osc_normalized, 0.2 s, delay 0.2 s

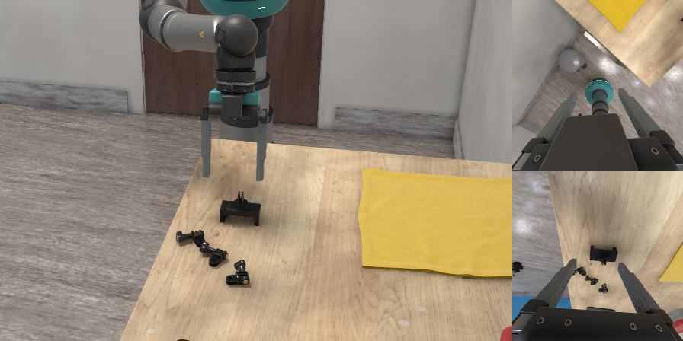R 543 -424 965, 22 -18 -96, 70 71 3, 80. L 401 -15 1181, 0 0 -100, 0 -100 0, 80. Camera 1574 -1158 1665, -70 53 -48, 60 80 2

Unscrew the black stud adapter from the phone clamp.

[0.007, 0.005, 0.004, -0.009, 0.002, 0.001, -1.00, 0.000, 0.000, 0.000, 0.000, 0.000, 0.000, -1.00]
